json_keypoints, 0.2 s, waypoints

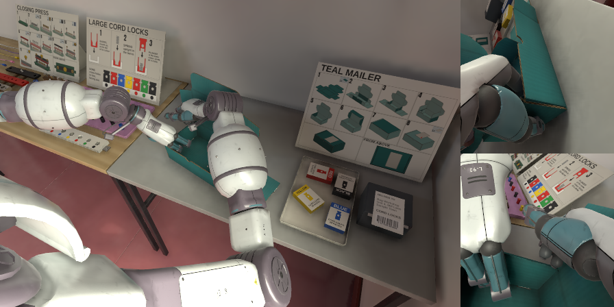R 689 31 882, 4 23 -97, 48 85 22, 0, tips 84 118 98, 32 83 120, 7 86 127. L 638 84 833, 46 1 -89, 3 100 2, 10, tips 20 -56 152, 30 -79 155, 6 -94 153. Base. Camera 109 -414 1548, 59 30 -74, 42 -90 -3
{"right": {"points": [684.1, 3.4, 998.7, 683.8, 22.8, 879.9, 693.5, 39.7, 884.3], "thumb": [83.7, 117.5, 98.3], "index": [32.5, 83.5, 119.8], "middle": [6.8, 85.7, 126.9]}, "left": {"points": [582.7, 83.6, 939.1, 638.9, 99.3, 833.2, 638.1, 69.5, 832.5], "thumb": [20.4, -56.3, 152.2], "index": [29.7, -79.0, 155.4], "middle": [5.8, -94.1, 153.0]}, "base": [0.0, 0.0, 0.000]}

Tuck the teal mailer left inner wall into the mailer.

{"right": {"points": [684.2, 6.3, 978.6, 684.9, 25.9, 859.8, 694.6, 42.8, 864.3], "thumb": [83.8, 117.3, 98.5], "index": [32.5, 83.4, 119.7], "middle": [6.8, 85.8, 127.0]}, "left": {"points": [581.8, 80.2, 939.1, 637.8, 93.8, 833.3, 637.2, 73.9, 832.4], "thumb": [25.4, -76.4, 144.3], "index": [28.7, -54.0, 145.4], "middle": [5.9, -95.8, 153.5]}, "base": [0.0, 0.0, -0.001]}
